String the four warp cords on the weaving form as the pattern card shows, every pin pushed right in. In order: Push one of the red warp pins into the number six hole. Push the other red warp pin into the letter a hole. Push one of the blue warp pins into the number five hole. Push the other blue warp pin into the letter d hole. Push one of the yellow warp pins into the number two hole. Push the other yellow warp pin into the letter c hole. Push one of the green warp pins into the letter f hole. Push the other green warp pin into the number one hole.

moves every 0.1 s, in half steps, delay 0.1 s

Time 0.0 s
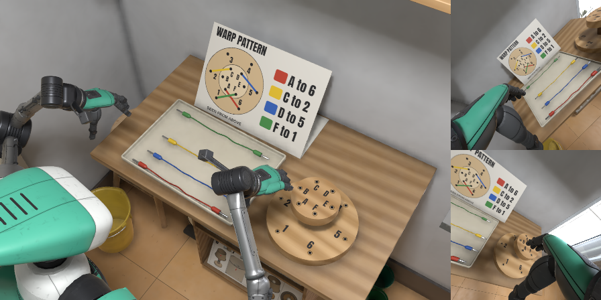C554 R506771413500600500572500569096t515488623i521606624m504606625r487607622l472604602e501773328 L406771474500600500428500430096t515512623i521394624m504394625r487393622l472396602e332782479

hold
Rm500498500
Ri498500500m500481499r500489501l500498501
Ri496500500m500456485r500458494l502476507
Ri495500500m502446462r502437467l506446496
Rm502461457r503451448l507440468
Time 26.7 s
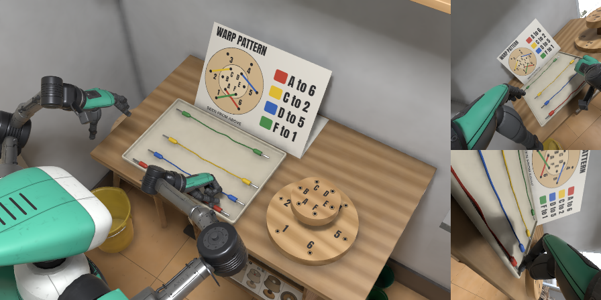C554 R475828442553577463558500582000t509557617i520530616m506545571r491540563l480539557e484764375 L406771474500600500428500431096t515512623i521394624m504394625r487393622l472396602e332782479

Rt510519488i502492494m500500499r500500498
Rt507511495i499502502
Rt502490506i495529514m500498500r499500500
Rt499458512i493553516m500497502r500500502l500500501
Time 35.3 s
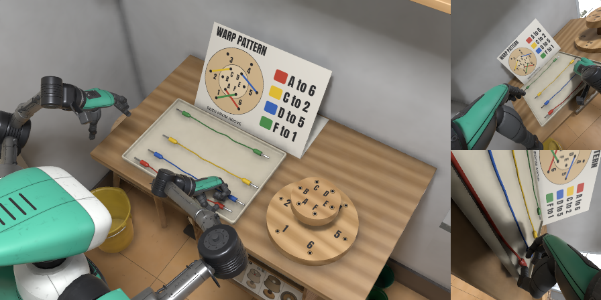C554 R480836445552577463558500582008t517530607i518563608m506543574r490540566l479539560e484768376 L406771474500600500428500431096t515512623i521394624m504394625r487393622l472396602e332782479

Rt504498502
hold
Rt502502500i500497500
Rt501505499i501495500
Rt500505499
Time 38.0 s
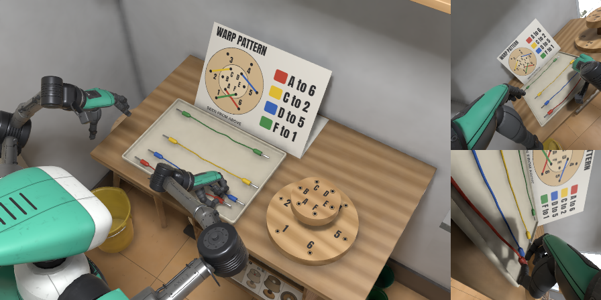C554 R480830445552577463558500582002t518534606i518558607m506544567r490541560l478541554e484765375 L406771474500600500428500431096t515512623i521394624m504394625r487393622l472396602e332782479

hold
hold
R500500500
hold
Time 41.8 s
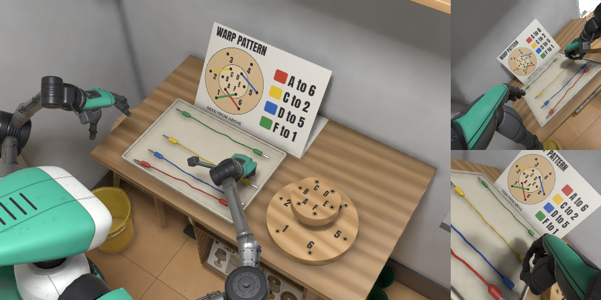C554 R491824460500600501537499593000t517541607i519550609m507544568r490540560l479540554e497772353 L406772474500600500428500431096t515512623i521394624m504394625r487393622l472396602e332782479

Rt498451512i496548509r500501503l501499503
Rt498463504i499533500m499500505r500501503l500498503
Rt499480498r500501503l500499502
Rt500491498i501506499m500500503r500500502l500500502
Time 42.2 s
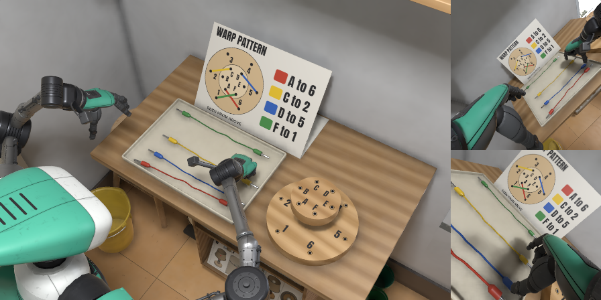C554 R491824460500600501537499593060t516496625i514600625m506544571r490541563l479539557e497772353 L406771474500600500428500431096t515512623i521394624m504394625r487393622l472396602e332782479

Rt500496499
Rr500499501l500500501
R499500499499500499500t500504501i500496501l500500501
R497500497496502496500i500496501
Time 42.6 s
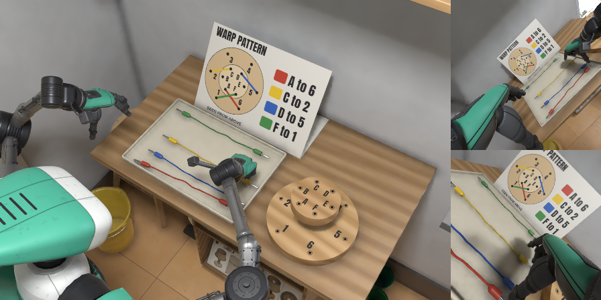C554 R491824460500600501537499593071t515488623i515604624m506544574r490540566l479539559e497772353 L406772474500600500428500431096t515512623i521394624m504394625r487393622l472396602e332782479

R493500495495504491500t500508501i500495500
R488500492494504487500i500499499
R485502489492504483500t500509500i500497499
R481504488490506480500t500511500i500497498
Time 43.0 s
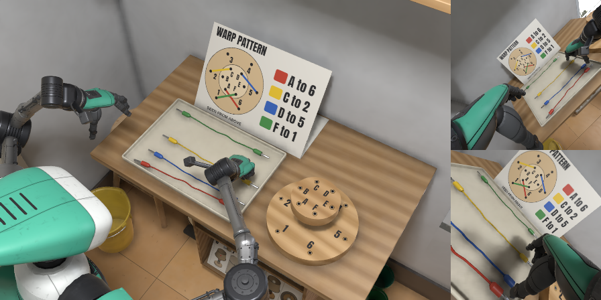C554 R490825459506600497539500592057t515496625i515594627m506544574r490540566l479539560e497771354 L406772474500600500428500431096t515512623i521394624m504394625r487393622l472396602e332782479

R479506486487508477500t500511500i500496498
R481504488487508477500t500511500i500493499
R481504488487508477500t500511500i500489500
R481504485487508477500t500510500i500488500
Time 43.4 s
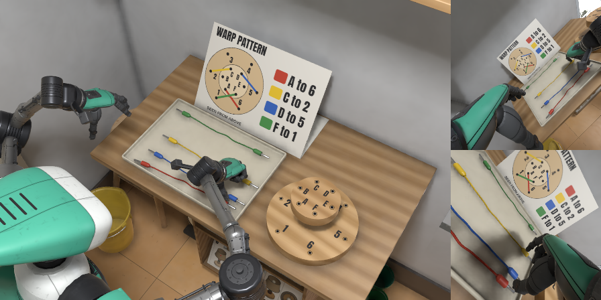C554 R487826455521597488544501590042t515509625i515588625m506544574r490540566l479539560e494768359 L406772474500600500428500431096t515512623i521394624m504394625r487393622l472396602e332782479

R481504485487508477500t500509500i500488500
R479506486487508477500t500508500i500488500
R479506486487508477500t500509500i500488500
R479508486487508477500t500501500i500498500
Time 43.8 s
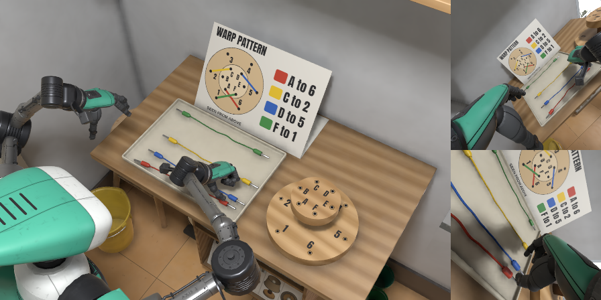C554 R483826452536591478549501587022t515521625i515572625m506544574r490540566l479539560e491765366 L406771474500600500428500431096t515512623i521394624m504394625r487393622l472396602e332782479

R481508485487508477500t501515496i502484496m500500498r500501498l500501499
R482506486487506479500t500503500i500497500m499500500r500501500l500501500
R485504489491506484500t499502500m500500501
R490502492494504487500t500511497i501490497m500500499r500500499l500500499
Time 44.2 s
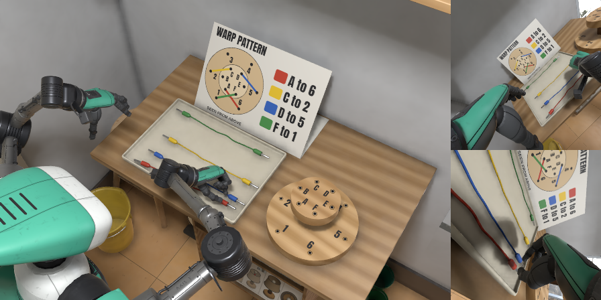C554 R480828449549581468554501584004t516532623i516559624m506544573r490541565l479539559e486764373 L406772474500600500428500431096t515512623i521394624m504394625r487393622l472396602e332782479

R495502494495502491500t499500500i499501500m500500501r500499500l500499500
R497500497t500497501i499504501
Rm500500501
hold
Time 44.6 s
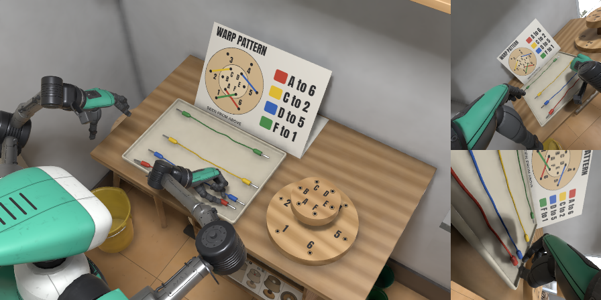C554 R479828447553577464556500583005t515533623i516561625m506544574r490540566l479539559e483764376 L406772474500600500428500431096t515512623i521394624m504394625r487393622l472396602e332782479

hold
R500504500
R500510500
R500516500
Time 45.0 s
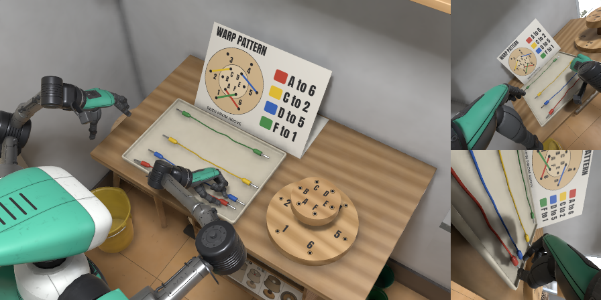C554 R479829447553577464556500583009t515530624i515563625m506544575r490540566l479539559e483764376 L406771474500600500428500431096t515512623i521394624m504394625r487393622l472396602e332782479

R500518500
R500522500
R501522501
R501518501
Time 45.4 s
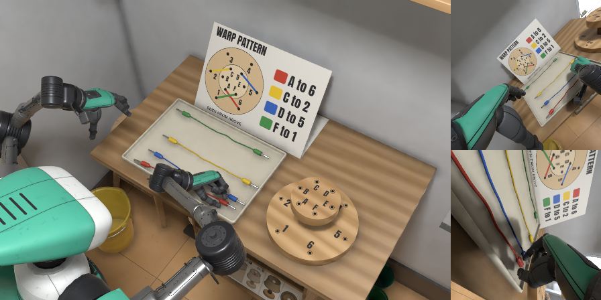C554 R479833448553577464556500583009t515530624i515563625m506544575r490540566l479539559e483766377 L406772474500600500428500431096t515512623i521394624m504394625r487393622l472396602e332782479

R500512500
hold
hold
hold
